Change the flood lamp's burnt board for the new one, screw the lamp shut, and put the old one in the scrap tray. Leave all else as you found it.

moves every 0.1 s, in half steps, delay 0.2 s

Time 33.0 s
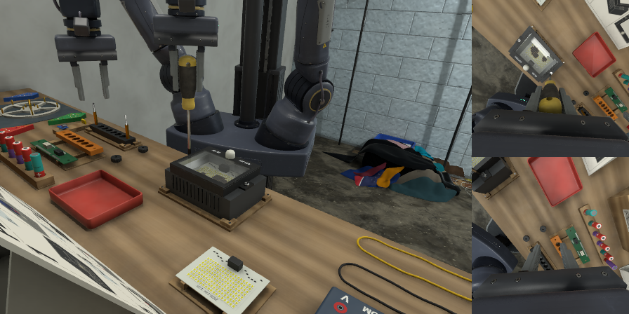C526 R423551424500600500411500454039e417478500 L478538403501600500401501515033e543473446

L502500502500616500500
L502500502500614500500
L500498502500614500500
L500498502500616500500
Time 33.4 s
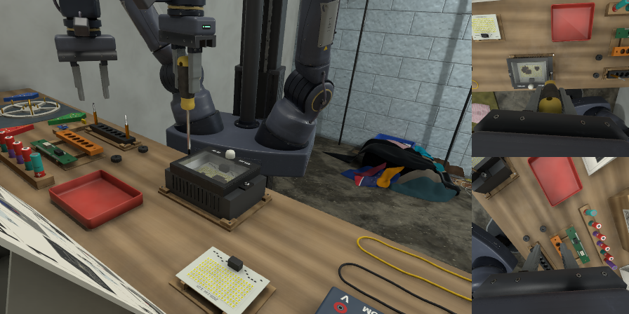C526 R423551424500600500411500454039e417478500 L478538403500600499445501583033e545474443

L500498502500616500500
L502500502500616500500
L500500502500612500500
L500498502500614500500
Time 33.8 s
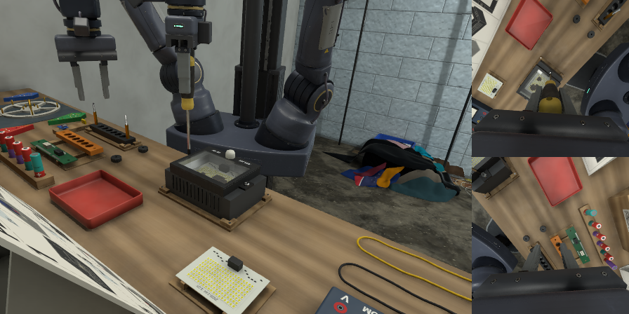C526 R423551424500600500411500454039e417478500 L477538403500600500526500597033e547476439

L501498504500614500500
L503498503500616500500
L502498502500616500500
L502498502500612502500
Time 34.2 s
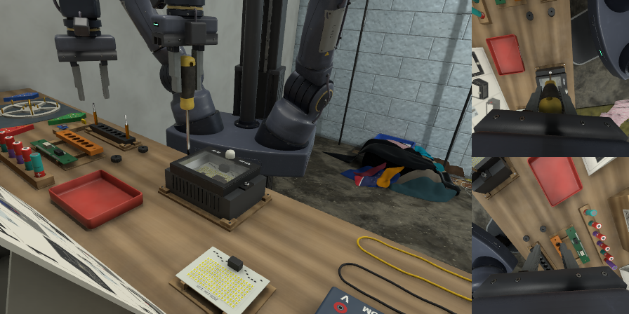C526 R423551424500600500411500454039e417478500 L478538404500600500590500544033e549477435

L502498502500616502500
L503500503500616500500
L503500503500616500500
L502500502500610500500
